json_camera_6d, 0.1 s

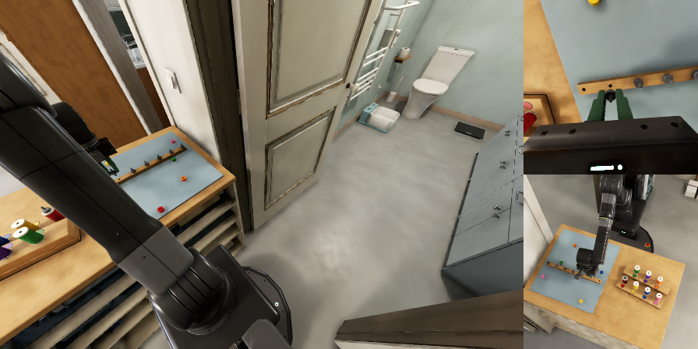R -574 -15 686, 0 67 75, 74 -50 45, 17. Base. Head -45 48. Camera 576, 0 -67 -74
{"arm": {"position": [-0.574, -0.015, 0.686], "rotation": [-0.672, -0.551, 0.494, 0.740, -0.503, 0.446], "gripper": 0.017}, "base": [0.000, 0.000, 0.000], "head": [-0.787, 0.839]}

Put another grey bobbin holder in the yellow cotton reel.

{"arm": {"position": [-0.577, -0.034, 0.656], "rotation": [-0.672, -0.552, 0.493, 0.740, -0.503, 0.446], "gripper": 0.000}, "base": [0.000, 0.000, 0.000], "head": [-0.787, 0.839]}
